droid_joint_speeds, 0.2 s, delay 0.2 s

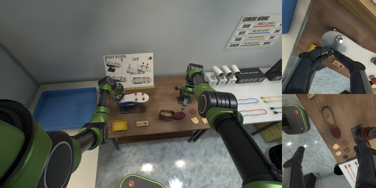R joints -9 61 14 6 -115 10, 673 -116 1065, 0 0 -100, 100 0 0, 126, tips 0 -75 146, 12 74 147, -12 74 147. L joints 19 23 67 33 -72 116, 626 354 966, -4 3 -100, 77 -64 -5, 10, tips 0 19 145, 12 -8 146, -12 -8 146. Torso joints 820. Base. Camera 108 22 1817, 58 17 -80, 28 -96 0

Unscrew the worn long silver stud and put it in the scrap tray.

[0.00, -0.02, 0.03, 0.00, -0.02, 0.00, 0.00, 0.000, 0.000, 0.000, 0.000, 0.000, 0.000, 0.000, 0.000, 0.000, -0.08, 0.44, -0.74, -0.44, -0.87, -1.87, 0.77, 0.000, -0.008, 0.004, 0.000, 0.000, 0.000, 0.000, 0.005, 0.000, 0.000, 0.000, 0.000, 0.00]
